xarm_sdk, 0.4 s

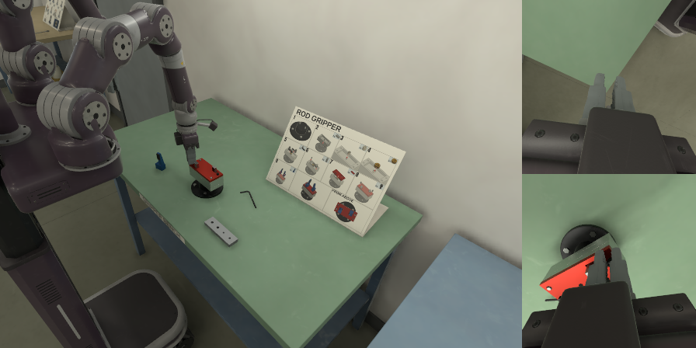R 402 -25 909, 0 0 -100, 33 94 0, 9. L 309 340 1080, 0 -1 -100, -93 -36 1, 13. Base. Camera -69 -892 1602, 54 57 -62, 74 -67 3
right.set_servo_cartesian([401.8, -25.1, 908.5, -180.0, -0.1, 160.7])
right.set_gripper_position(79)
left.set_servo_cartesian([309.3, 340.5, 1079.8, 179.7, -0.5, -69.1])
left.set_gripper_position(122)
base.move(0.0, 0.0, 0.0)

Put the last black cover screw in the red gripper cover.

right.set_servo_cartesian([407.4, -19.9, 907.6, -179.8, 0.0, 106.6])
right.set_gripper_position(0)
left.set_servo_cartesian([309.9, 340.7, 1079.7, 179.7, -0.5, -69.1])
